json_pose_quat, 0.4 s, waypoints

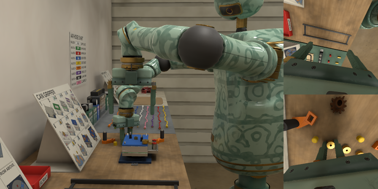R 497 -180 14, 1 0 -100, -81 -58 -1, 23. L 423 254 233, 1 1 -100, -100 -3 -1, 108. Base. Camera 324 1140 384, 8 -99 -12, -100 -8 0
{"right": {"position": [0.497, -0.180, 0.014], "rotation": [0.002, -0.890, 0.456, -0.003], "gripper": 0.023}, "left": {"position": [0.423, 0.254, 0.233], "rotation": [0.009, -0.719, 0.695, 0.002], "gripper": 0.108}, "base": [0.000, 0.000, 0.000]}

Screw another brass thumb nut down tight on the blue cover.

{"right": {"position": [0.496, -0.178, 0.033], "rotation": [0.005, -0.906, 0.424, -0.004], "gripper": 0.000}}
